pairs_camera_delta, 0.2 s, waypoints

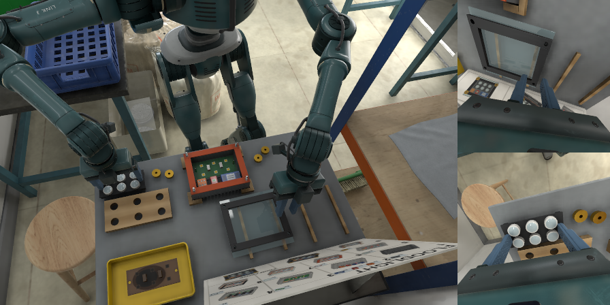R -295 77 763, -2 50 87, 97 -21 14, 93. L 143 142 699, -12 75 65, 95 -10 29, 28. Base. Camera 738, 3 -50 -86

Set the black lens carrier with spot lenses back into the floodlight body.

R: position x=+0 y=-1 z=-1 grip=-3 | L: rotation rx=+0.1 ry=+0.0 rz=+0.0 | base forward=+0 left=+0 turn_left=+0.0
